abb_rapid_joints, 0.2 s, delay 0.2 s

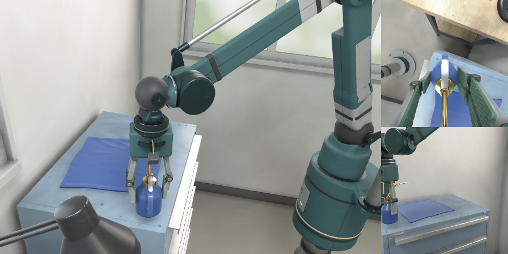R joints -35 28 120 0 90 107, 724 490 104, 0 0 -100, 95 31 0, 75. Torso joints 180. Camera 550 1191 718, 9 -87 -48, -98 -15 9
MoveAbsJ [-35.3,27.8,120.2,-0.1,90.0,107.3], vmax, fine, tool0;
g_MoveTo 74.8;
Set_torso [180.0];

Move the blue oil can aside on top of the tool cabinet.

MoveAbsJ [-35.3,27.4,119.5,-0.1,89.9,107.3], vmax, fine, tool0;
g_MoveTo 60.1;
